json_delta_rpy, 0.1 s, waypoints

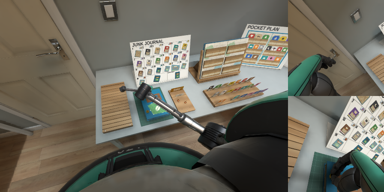R 448 -107 21, 1 1 -100, 92 -38 0, 1, tips 15 40 122, 23 55 124, 6 57 124, -10 43 56, -22 42 51. L 406 274 507, 0 0 -100, -100 0 0, 96, tips 15 12 123, 21 -106 124, 4 -106 125, -13 -107 122, -28 -104 102. Base. Head -14 54. Camera 82 -18 579, 54 -14 -83, -25 -97 1

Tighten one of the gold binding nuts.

{"right": {"position": {"x": -0.3, "y": -0.1, "z": -4.0}, "rotation": {"roll": -0.5, "pitch": 0.5, "yaw": -26.0}, "grip": 0.00, "thumb": {"thumb_x": 1.1, "thumb_y": 1.4, "thumb_z": 0.0}, "index": {"index_x": 0.0, "index_y": 1.0, "index_z": 0.0}, "middle": {"middle_x": 0.0, "middle_y": -2.3, "middle_z": -1.0}, "ring": {"ring_x": -0.1, "ring_y": 0.6, "ring_z": -0.9}, "little": {"little_x": 0.4, "little_y": -0.2, "little_z": 0.4}}, "left": {"position": {"x": 0.9, "y": -0.5, "z": -0.1}}, "base": {"forward": 0.5, "left": -0.2, "turn_left": 0.0}, "head": {"pan": 0.0, "tilt": -0.2}}
